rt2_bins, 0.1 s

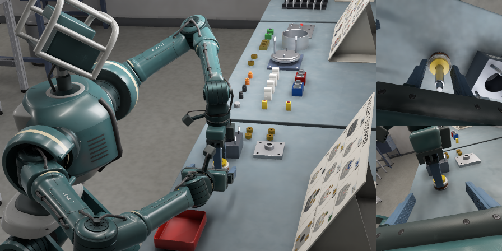R 407 36 65, -4 96 -29, 100 4 0, 102. L 402 133 37, 0 0 -100, -5 100 0, 48. Base. Camera 798 -1342 943, -28 84 -46, 96 28 -7

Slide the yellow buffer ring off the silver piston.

0 128 128 128 128 128 128 19 128 128 128 128 128 128 237 128 128 128
